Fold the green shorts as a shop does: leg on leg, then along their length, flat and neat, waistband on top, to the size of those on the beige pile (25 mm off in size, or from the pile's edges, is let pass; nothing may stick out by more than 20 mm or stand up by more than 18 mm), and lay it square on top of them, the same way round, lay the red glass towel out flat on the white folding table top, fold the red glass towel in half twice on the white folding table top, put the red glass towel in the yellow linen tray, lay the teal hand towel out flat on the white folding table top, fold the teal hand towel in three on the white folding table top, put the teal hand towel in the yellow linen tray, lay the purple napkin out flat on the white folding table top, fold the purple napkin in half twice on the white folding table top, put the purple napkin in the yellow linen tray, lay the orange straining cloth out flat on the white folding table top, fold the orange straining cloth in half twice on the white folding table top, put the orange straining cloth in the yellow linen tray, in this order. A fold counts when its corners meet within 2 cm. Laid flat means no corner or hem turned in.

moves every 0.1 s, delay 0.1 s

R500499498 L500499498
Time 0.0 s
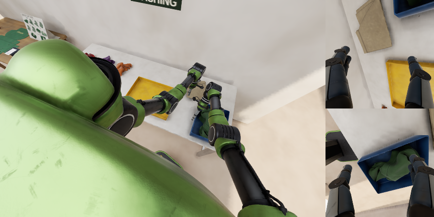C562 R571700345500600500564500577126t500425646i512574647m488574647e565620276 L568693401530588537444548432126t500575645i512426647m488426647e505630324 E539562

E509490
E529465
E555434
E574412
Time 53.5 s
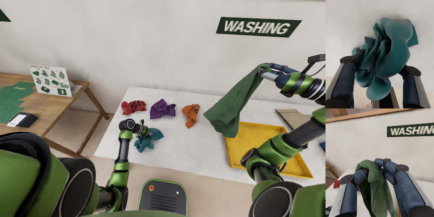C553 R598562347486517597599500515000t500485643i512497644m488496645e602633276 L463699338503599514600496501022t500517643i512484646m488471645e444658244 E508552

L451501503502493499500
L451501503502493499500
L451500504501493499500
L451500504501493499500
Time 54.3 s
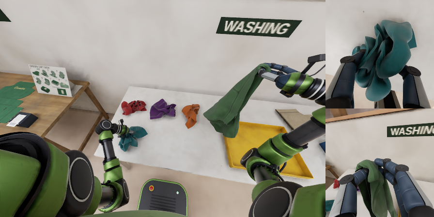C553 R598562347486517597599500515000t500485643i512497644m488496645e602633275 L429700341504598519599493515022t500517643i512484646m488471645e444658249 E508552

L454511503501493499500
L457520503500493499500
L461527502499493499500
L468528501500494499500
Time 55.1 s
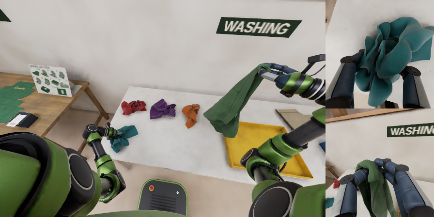C553 R598562347486517597599500515000t500485643i512497644m488496645e602633276 L405712343505598521596490527021t500516643i512484646m488472645e438657258 E508552

hold
hold
L499500499500500500500
hold
hold
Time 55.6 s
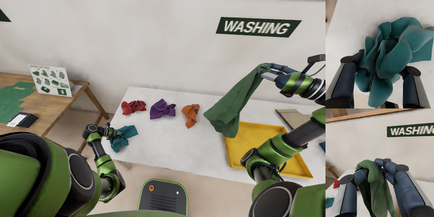C553 R598562347486517597599500515000t500485643i512497644m488496645e601633276 L404712343504598520596490527021t500516643i512484646m488472645e437657258 E508552

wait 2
Lt500476488i500524490m500515496
Lt500496498i500503498m500502500
Lt500523503i500477501m500485502
Lt500534502i500468500m500478501
Lt500536501i500464499m500478501
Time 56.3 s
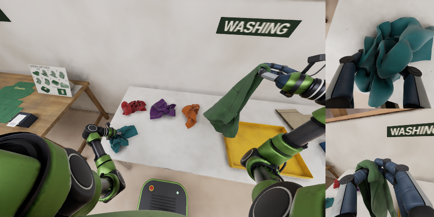C553 R598562347486517597599500515000t500485643i512497644m488496645e602633276 L404712343504598520596490527031t500522644i512480647m488468646e437657258 E508552

Lt500528498i500470497m500483499
Lt500510499i500488499m500495500
L500499500t500499500i500499500m500501500
Lt500490501i500509501m500507501
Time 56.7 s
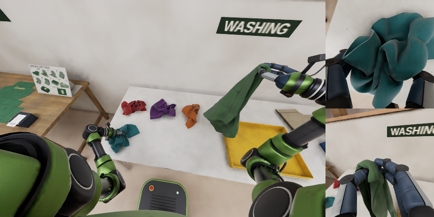C553 R598562347486517597599500515000t500485643i512497644m488496645e602633276 L404713343504598520596490527096t500558645i512444646m488446646e438657258 E508552

Lt500478500i500518500m500516500
Lt500468497i500526499m500524499
Lt500475496m500520498
Lt500484497i500516498m500516498
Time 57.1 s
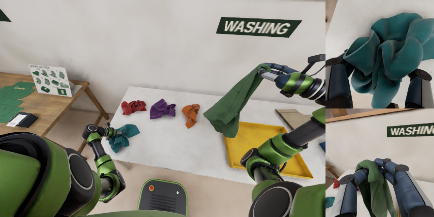C553 R598562347486517597599500515000t500485643i512497644m488496645e602633276 L404713343504598520596490527062t500538645i512459646m488460647e438657258 E508552

Lt500493499i500510499m500511499
Lt500497501m500507500
Lt500499501i500503500
Lt500499501i500502501m500503500
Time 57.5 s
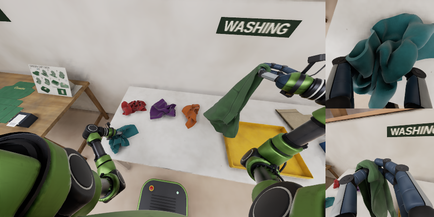C553 R598562347486517597599500515000t500485643i512497644m488496645e602633276 L404713343504598520596490527037t500527644i512474645m488472646e438657258 E508552

Lt500499501
Lt500500501i500501500m500502500
Li500501500
hold
L499495497m500502500
L499488496500499500500t500499500i500501500
L499477494m500501500
L499466494
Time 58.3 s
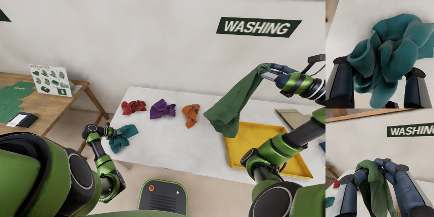C553 R598562347486517597599500515000t500485643i512497644m488496645e602633275 L404711342504598520596490527040t500529646i512473646m488472647e438657258 E508552

L500459495502501500500i500501500
L501456497504504501500
L507458501506507502500
L515461505509509502500
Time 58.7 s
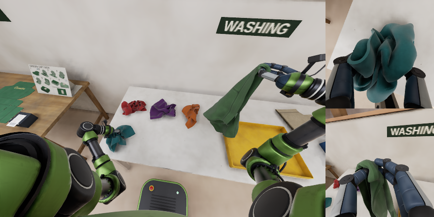C553 R598562347486517597599500515000t500485643i512497644m488496645e602633276 L404698341504597523596490526040t500530646i512472647m488472647e438658257 E508552

L523466509510510503500
L529470513511510502500
L533475516510510502500
L535479518509509502500
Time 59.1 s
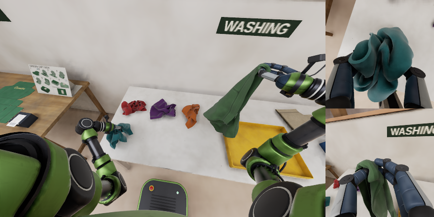C553 R598562347486517597599500515000t500485643i512497644m488496645e602633276 L411686344503594533599492514040t500530646i512473647m488472647e440658255 E508552

L537483519509508502500
L537486520508508502500
L538490520508507501500
L537492521507507501500
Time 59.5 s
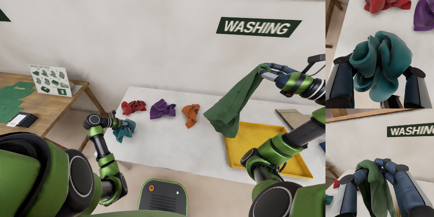C553 R598562347486517597599500515000t500485643i512497644m488496645e602633276 L424679351504591542600494503040t500530646i512473647m488472647e441658255 E508552

L533494518506506501500
L526496515505505501500
L516498509
L508499504
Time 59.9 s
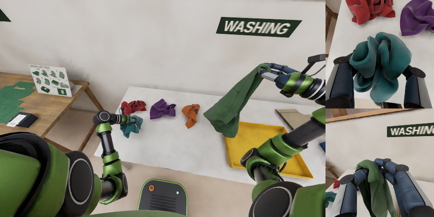C553 R598562347486517597599500515000t500485643i512497644m488496645e602633275 L436677359506588548600496495040t500530646i512473647m488472647e442658256 E508552

hold
hold
hold
hold
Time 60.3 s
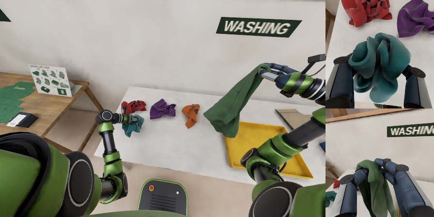C553 R598562347486517597599500515000t500485643i512497644m488496645e602633275 L438677360506587549600496494040t500530646i512473647m488472647e442658256 E508552

hold
L499499499
hold
hold
